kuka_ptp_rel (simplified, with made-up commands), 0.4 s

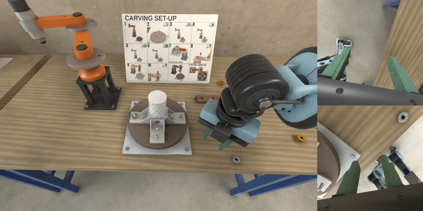R joints 117 43 -82 130 -89 96 -56, 381 -152 115, 0 0 -100, -60 -80 0, 38. L joints 106 113 -57 133 -72 100 -68, 262 480 207, 1 1 -100, 100 -2 1, 68. Torso joints 355. Base. Head 0 50. Camera 209 0 471, 64 0 -77, 0 -100 0

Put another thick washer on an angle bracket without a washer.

R: PTP_REL {A1 -3.35, A2 15.82, A3 -1.69, A4 5.03, A5 -3.95, A6 -3.19, A7 -26.09}
L: PTP_REL {A1 0.05, A2 -0.04, A3 0.16, A4 -0.09, A5 0.10, A6 0.14, A7 -0.01}
SET_torso({t1 -0.9})
